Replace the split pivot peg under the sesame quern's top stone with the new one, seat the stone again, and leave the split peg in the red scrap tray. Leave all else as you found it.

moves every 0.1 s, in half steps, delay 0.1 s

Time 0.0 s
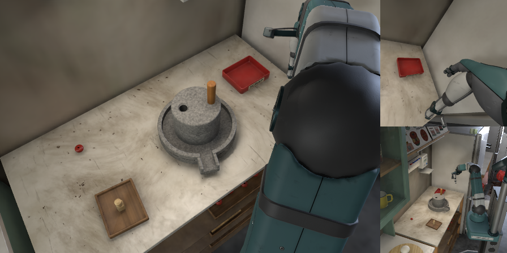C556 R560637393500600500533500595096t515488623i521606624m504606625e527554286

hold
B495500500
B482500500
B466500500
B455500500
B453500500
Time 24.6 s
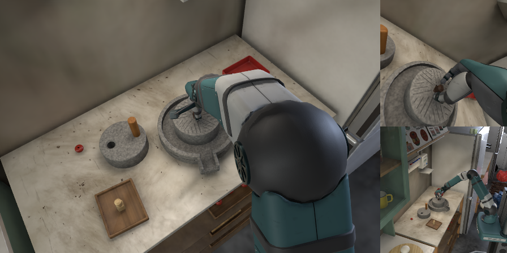C556 R496671379500600500479500598017t515524625i516568626m506544574e520564284

Rt500506500i500495500
Rt500506500i500494500
Rt500505500i500494500
Ri501494500
Rt500503499i500497499
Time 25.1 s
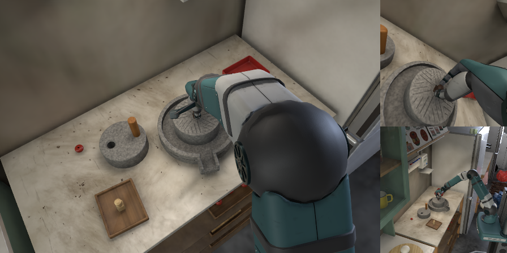C556 R496671379500600500479500598007t515531625i515561626m506544574e520564284

Rt500508497i501493497m500500499
Rt501513496i502489496m500500497
Rt501515495i502487495
Rt501514496m500500497
Rm500500497
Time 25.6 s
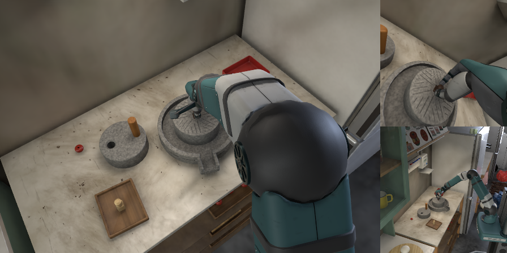C556 R496671379500600500479500598005t515532624i516559625m506544572e520564284

Rm500500497
R501496499i502488496m500500497
R501488499
R501478499m500500497
R500468500
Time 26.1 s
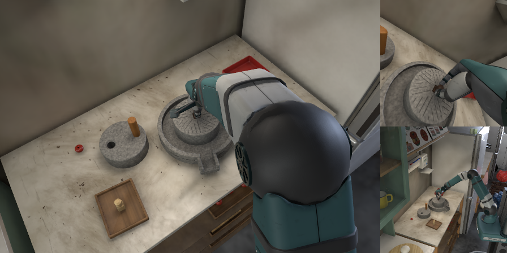C556 R496670378500600500479500598005t515532624i516559625m506544568e520563283

R501466499
R501470499m500500497
R501480499
R500490500
hold
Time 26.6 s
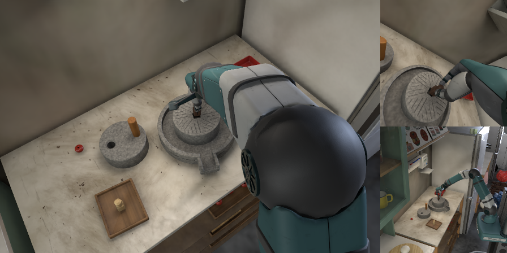C556 R496662378500600500479500598005t515532624i516559625m507544564e521560280

hold
R508494511500502500500
R518488524500504500500
R537488542500508500500
R552490561500512500500
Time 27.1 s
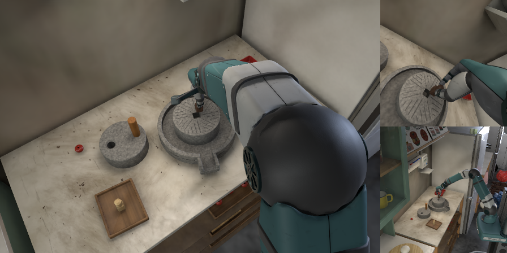C556 R499661382500600500481500598005t515532624i516559625m507544563e521560281

R568496579500514500500
R578502592500514500500
R582506596500514500500
R582508593500514500500
R582514588503514500500
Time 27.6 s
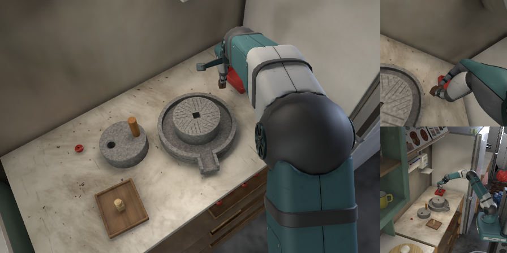C556 R518661404500600499494501600005t515532624i516559625m507544563e527572293

R582524585503514500500
R579536582503512500500
R571548576501510499500
R548566554
R525578531503504500500
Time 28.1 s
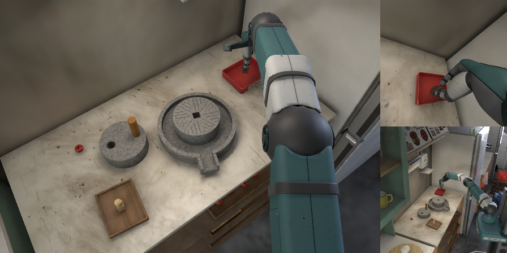C556 R537670425500600499505501600005t515532624i516559625m507544563e535598308

R510566513
R506548506
R504532501
R501524499
R500512500
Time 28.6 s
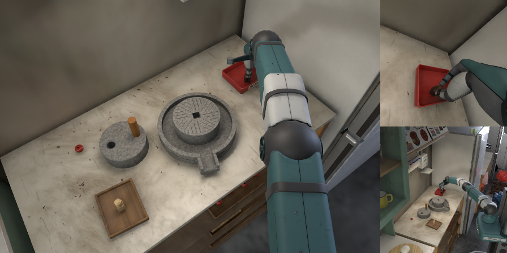C556 R540684428500600500506500600005t515532624i516559625m507544563e537613312

hold
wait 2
Rt501507498i501494498
R499498499t501500500i500499500
R499492499t500498500i500502500
R499486499t500496500i500504500
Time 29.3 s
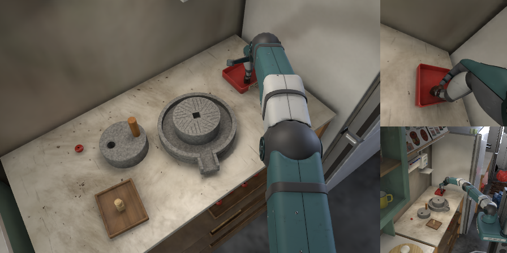C556 R539685428500600500506500600006t515531625i516560626m507544563e537613312

R500478500t500490500i500511500m500500502
R499472499t500479500i500523500m500499505
R494458492t500470500i500531500m500499504
R484444482500498500500t500473500i500526500m500500506
R462442456500498503500t500481499i500516499m500500506
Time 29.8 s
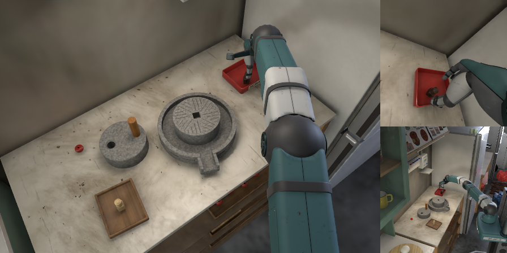C556 R539677426500600500506500600045t515506625i515589626m507543568e536608311

R441452429500496503500i500508499
R425466408500494503500m500500503
R418482401499494504500
R411494399497492506500
R408500399497492506500
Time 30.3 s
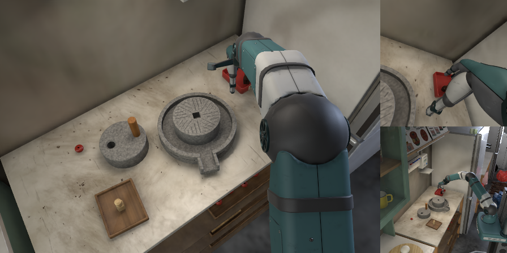C556 R521667406496600501501499600065t515493624i515601625m507543574e530579299

R410502395499490504500
R414502391499490504500
R411502391497488506500
R407504392497488506500
R407506392497486506500
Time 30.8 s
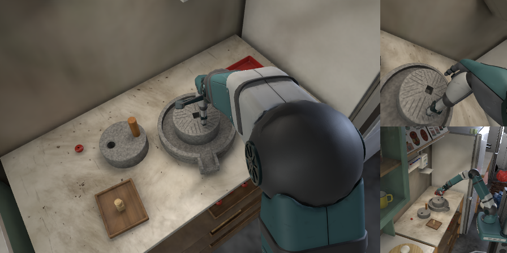C556 R498668377492600501491499600065t515493624i515601625m507543574e522562283

R408506394497484506500
R408504391497484506500
R408500388497482506500
R407498390497480506500
R403498388497480506500
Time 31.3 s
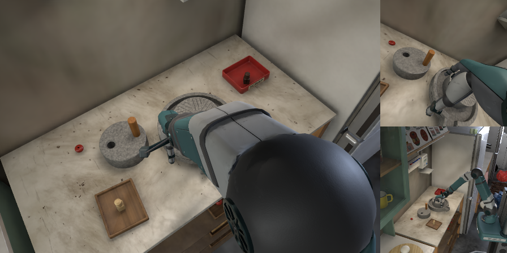C556 R475668349487599498477499597065t515493624i515601625m507543574e516554268

R403508388496478507500
R407518392496478504500
R415530409496480504500
R427538426496484504500
R446538449497488503500
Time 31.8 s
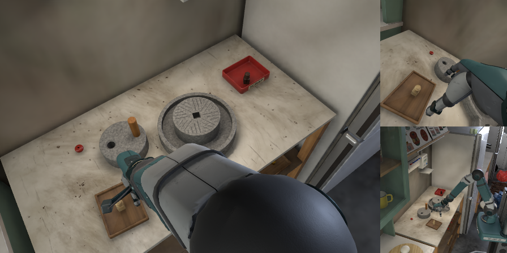C556 R453673323484598493459499591065t515492624i515601625m507543574e509551259

R468532467
R484520484499496501500
hold
R496500499
hold
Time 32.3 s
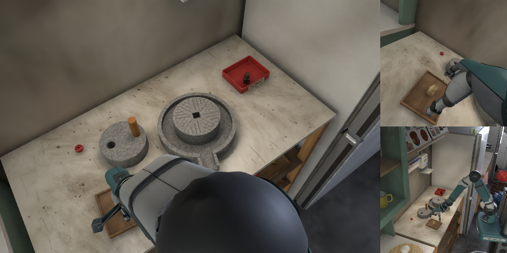C556 R447678317484598492455500589065t515492624i515601625m507543574e503554261

hold
hold
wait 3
R494510500t500513500i500486500
R487522501
R484538501500498500500t500511500i500488500
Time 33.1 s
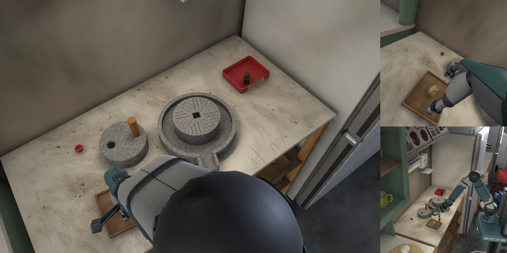C556 R446680317483598491454500589054t515499625i515593626m507543574e503554261

R486548500t500511500i500488500
R492544500t500512500i500487500
R497532500t500512500i500488500
R500516500t500510500i500495500
R500506500t500498500
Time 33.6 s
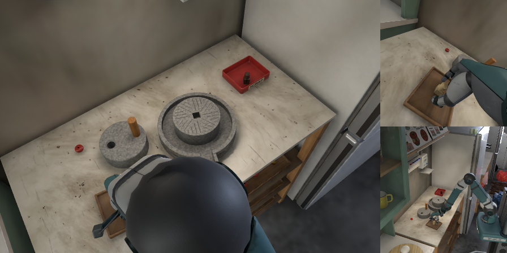C556 R443690317483598491453500588027t515517625i515574625m507543574e496560268

Rt500502499i500494499m500500499
Rt500499500i500499500m500500501
Rt500506499i500496499m500500499
Rt500505500i500497500m500500501
Rt500505500
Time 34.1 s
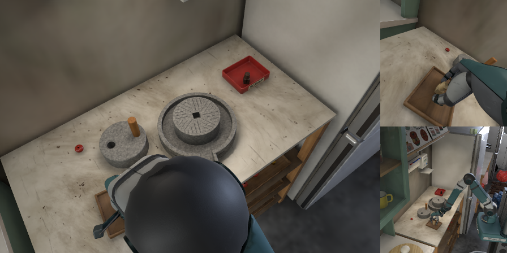C556 R443690317483598491453500589022t515520624i515570625m507543573e496561268

Rt500504501
Rt500504500i500497500
Rt500504500
Rt500505500i500497501
Rt500505500i500497500
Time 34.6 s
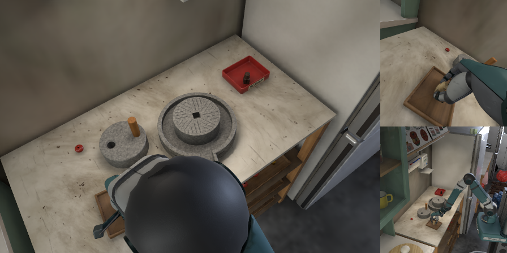C556 R443690317483598491453500589014t516526624i516566625m507543574e496561268

R500500500500500500500t500505500i500496500
Rt499505500i500494500
Rt499505500
Rt500503499i500497499m500500499
Rt501505498i501496498m500500497
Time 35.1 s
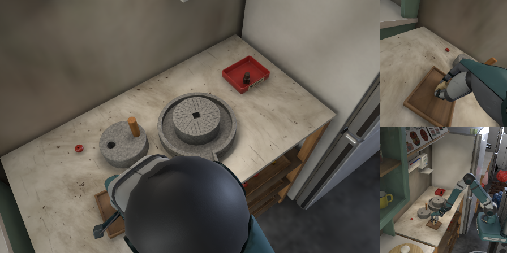C556 R443690317483598491453500589007t515531625i515563626m507543574e496561268

hold
Rt501508498i501493498m500500497
Rm500500497
hold
R500502500501498499500t500507499m500500497
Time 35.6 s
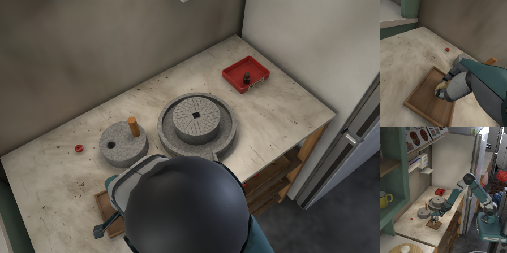C556 R443690317483598491453500589006t516532624i516563625m507543570e496561268

R499502501504492496500
R497502500506488492500
R497504500506484489500m500501498
R499504499507480487500
R497504497509480489500
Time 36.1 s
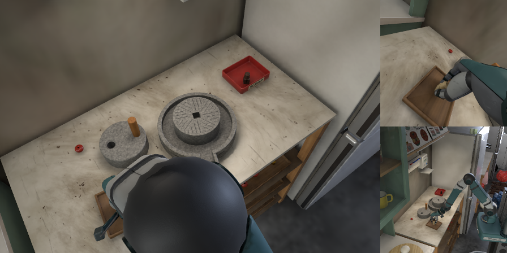C556 R443690318490599494445500583007t516532625i515562625m507544567e495561268

R496504499509480489500
R496502499507482490500
R499502499507486493500
hold
hold
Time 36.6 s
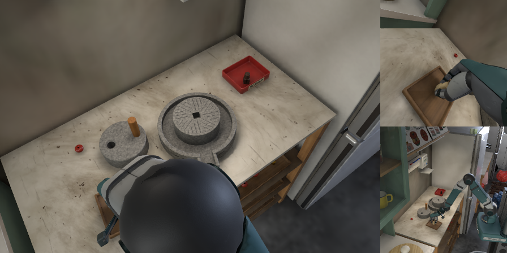C556 R443691318499600500432499574006t515533625i516562625m507544566e495561268

R499498499i501495499
Rt500502500i500498500
R500496500t500498500i500501500
R500494500t500496500i500503500
R500488500t500494500i500505500
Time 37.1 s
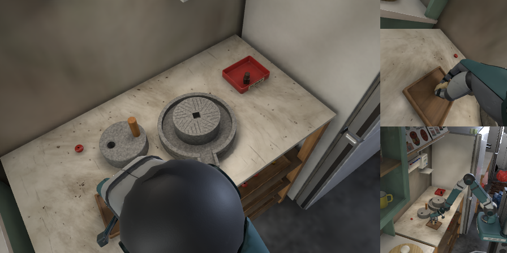C556 R443690317499600500432500574006t515532625i516562625m507544566e495561268

R499482501t500487500i499513500m500500502
R499482501t500490500i499510500m500501503
R500486500i499506500m499501504
R500492500t500499500i500501500m499499505
Rm500499504
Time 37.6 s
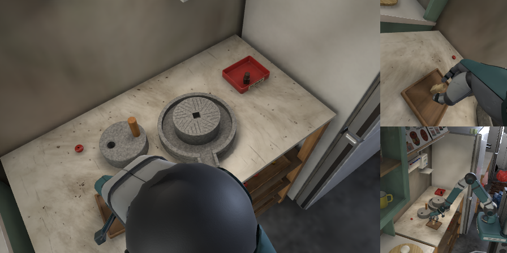C556 R443686317499600500432499574024t515520625i515574625m506545569e497559266

Rm500500502
Rm500500502
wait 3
Rm500500501
hold
hold
R499496499t500507500i500495500
R497494497
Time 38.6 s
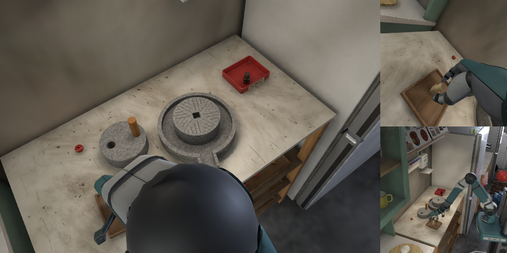C556 R443686318499600500432500574023t515521625i515574625m506544574e497559265

Rt500507500i500495500
R500498500499500499500t500506500i500494500
R500500500t500505500i500494500
Rt500505500i500494500
Rt500506500i500494500
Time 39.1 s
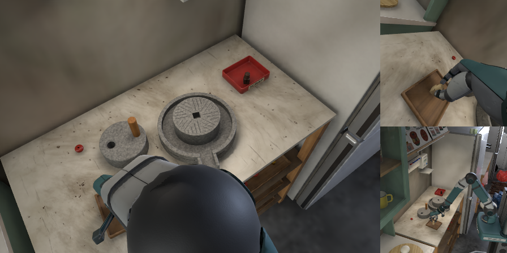C556 R442685317499600499432500573008t515531625i515565626m506544574e497558265

Rt500506500i500494500
Rt500504499i500496499
R500498500t501510497i502491497m500500498
R501488501t502515494i503485494m500500497
R503472503t502517493i503484494
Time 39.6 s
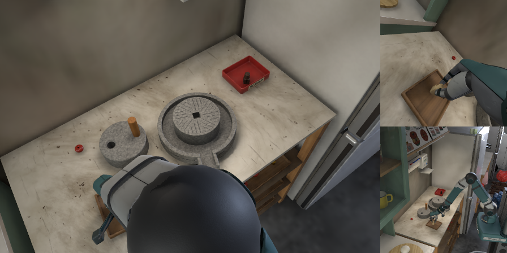C556 R442685317500600499432500573004t515534625i516562626m506544574e497558265

R506450508500502500500t501518494i502483494m500500497
R511436517500504500500m500500497
R531436540500510500500m500500497
R551446562500518500500m500500497
R564460578500522500500
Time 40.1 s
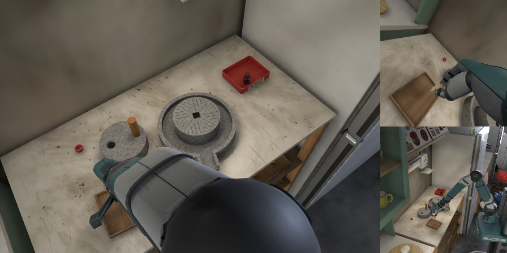C556 R447671323499600500437500577003t514534625i515561625m506544569e505552259

R571472585500524500500t503517494m500500497
R573478588500524500500
R579482591501522499500m500500497
R580484589501522499500
R580486586501522499500m500500497
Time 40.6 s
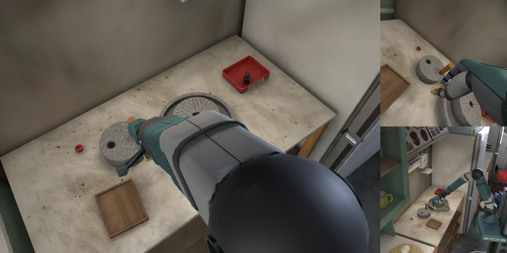C556 R468664347499600499456500590003t515534625i515561625m507544565e513552265

R579486588501522499500
R576484588501520499500
R575484586501518499500
R572488584500518500500
R565496574500516500500
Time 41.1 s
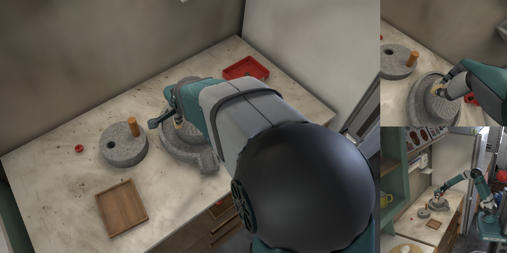C556 R485660368499600500472500596003t515534625i515561625m507544563e518555272

R555506558501512499500
R538516535503508500500
R520522517
R508516506
hold
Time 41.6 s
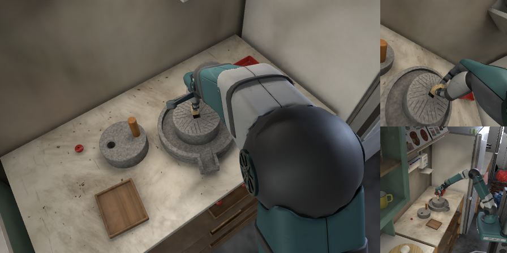C556 R495663378499600500480500598003t515534625i515561625m507544563e520560280

hold
hold
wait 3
R501502499499498499500
R501506499500496497500
R500510497501494496500
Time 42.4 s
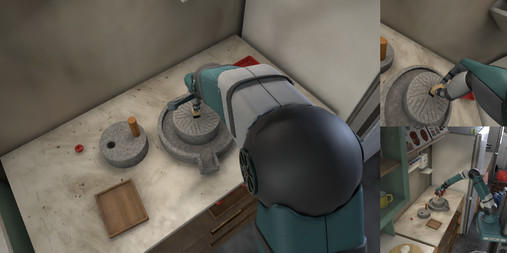C556 R495664378500600500479500598003t515534625i515561625m507544563e520560280

R500512497
R501512499
R500508500
R500504500
R499504499
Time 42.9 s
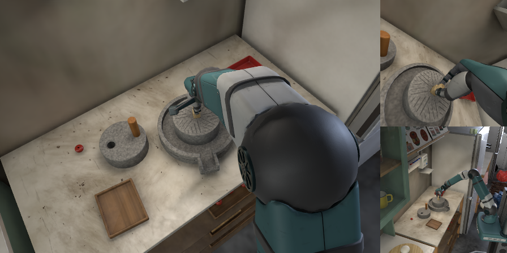C556 R496666378501600500477500597003t515534625i515561625m507544563e520561281

R499504501
R497504500
hold
R500502497
R501502499
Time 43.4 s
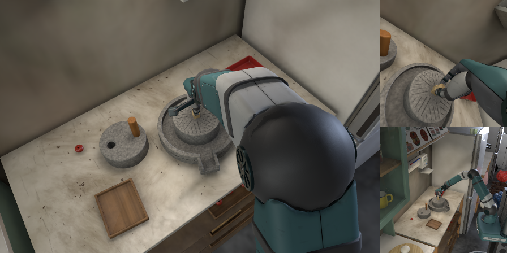C556 R495667378501600500477500597003t515534625i515561625m507544563e520562282

R503502500
R504504501
hold
R501504501
R500504500
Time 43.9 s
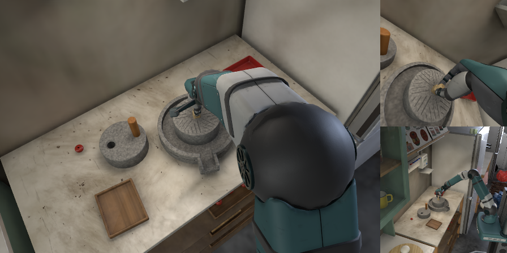C556 R496668378502600500477500597003t515534625i515561625m507544563e520562282

R499508499
R500510497
R500510500
R500510500
R500510500
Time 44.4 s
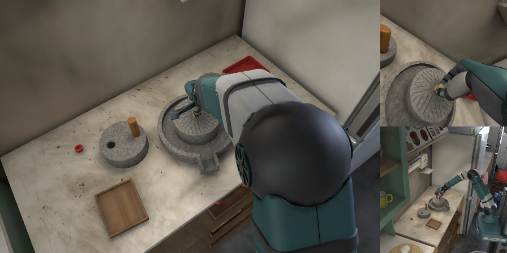C556 R496670378502600500477500597003t515534625i515561625m507544563e520563283

R500510500
R500510500
R500510500
R500508500
R500508500
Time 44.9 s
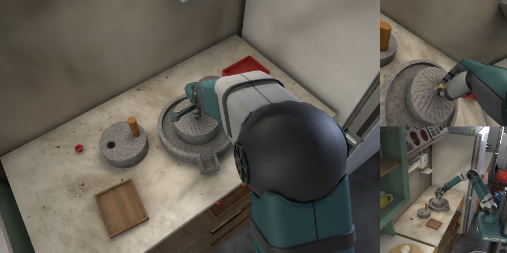C556 R496672378501600501477500597003t515534625i515561625m507544563e520564284

R500508500
hold
hold
Rt501509498i501492498
Rt500501500i500499500
R500506500t500498500i500502500
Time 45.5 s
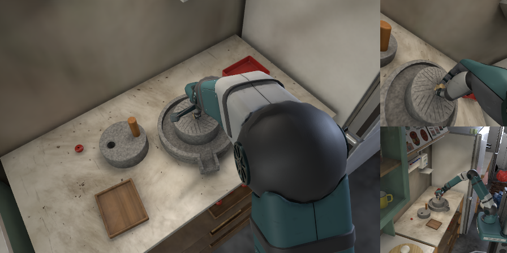C556 R496672378501600501477499597004t515534625i515561625m507544563e520564284

R500500500t500496500i500504500
R501490499t500488499i500510499m500500502
R500480500t500474499i500524499m500499507
R496464499503504503500t500469500i500531500m500500506
R487456499506508508500t500476500i500523500m500500506
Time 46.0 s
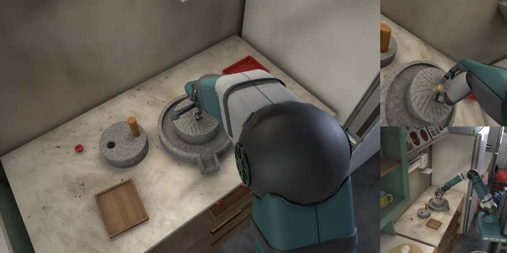C556 R496670378501600501477500597030t515516625i515579625m507543567e520563283

R470462499513518521500m500500505
R458476497517526534500m500500505
R451484496518528541500
R448486496518528544500
R451490496518526547500
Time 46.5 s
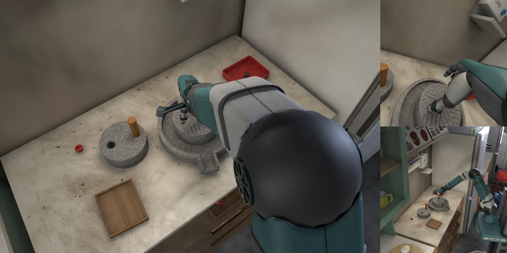C556 R485662378477596516499483599057t515498624i515596625m507544574e519559278

R451494496517524548500
R449494494515520550500
R445492493514516551500
R446494491513514552500
R449494491510512555500
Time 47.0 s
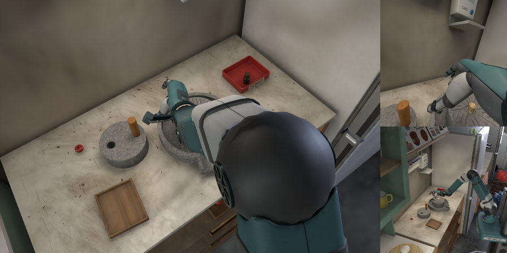C556 R469658377439570538530476592057t515498624i515596625m507544574e513561280

R449496494510510555500
R448498496510506555500
R446502497508504557500
R448504499506500557500
R449508500506498554500
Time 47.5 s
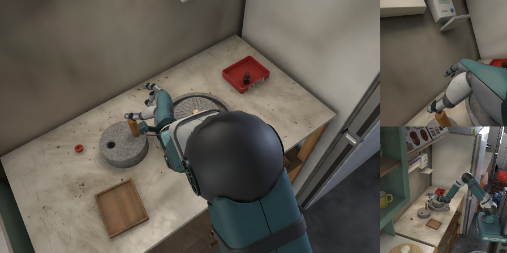C556 R456656377417532546544487589057t515498624i515596625m507544574e507569285

R453514499504496550500
R466518497503496540500
R480518497503496525500
R492510497501498513500
hold
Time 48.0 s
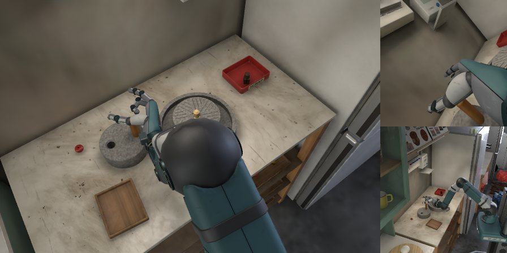C556 R446659376410501544544500590057t515498624i515596625m507544574e499582293

hold
R500500500
hold
Rt517508501i501508498m499500505
Rt546535495i504522493m498510532
Rt557562478i508539480m497553551
Rt538580459i509536476m498598529
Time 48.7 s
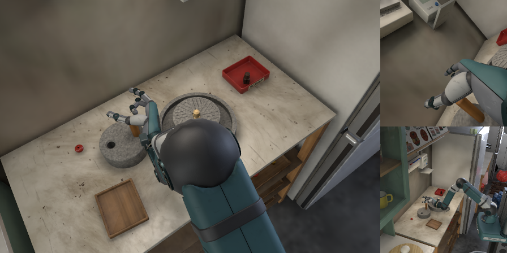C556 R446659376410500544544500590053t535507626i516605623m506543584e498583293

Rt499575455i508523482m500598495
Rt483549469i504509491m501560476
Rt482524484i502504495m501516488
Rt491507496i500494504m500496502
Rt499500500i498472513m500477513
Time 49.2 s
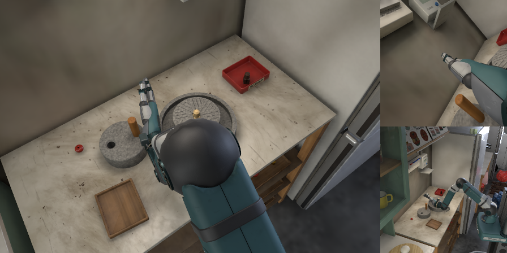C556 R446659376410500544544500590030t561601575i526641600m504651605e498583293

Rt504496504i497450511m500455512
Rt505494504i498453501m501446501
Rt505495504i499468492m501459493
hold
hold
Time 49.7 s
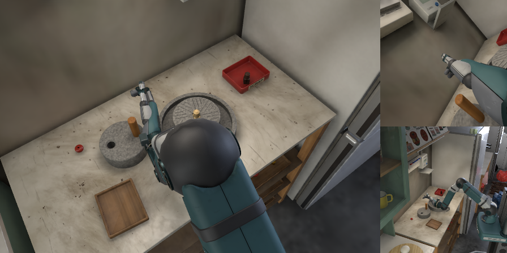C556 R446659376410500544544500590000t563597579i524586607m505591615e498583293

Rt500499500m500498499
R499502501i499491495m500490494
R494512503i500494496m500492494
R490526504t499501500i500493496m500492495
R487544504500498500500t497502500i500494497m500493496
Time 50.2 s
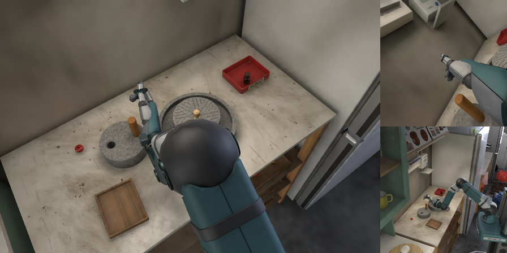C556 R446660376410500543543500590000t564596580i523575601m505577607e498584294

R486556506t495503499i499493496m500492496
R487552504t501499500i500498500m500498500
R490538504m500501502
R496518501500500500500
hold
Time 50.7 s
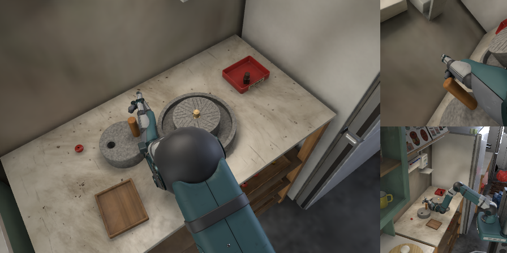C556 R442672378409500542542500591000t563596579i523569599m505571604e495594298

R500500500
hold
R499500499i499490491m500489490
R493498490500498500500
R486498483500496500500i500491491m500490490
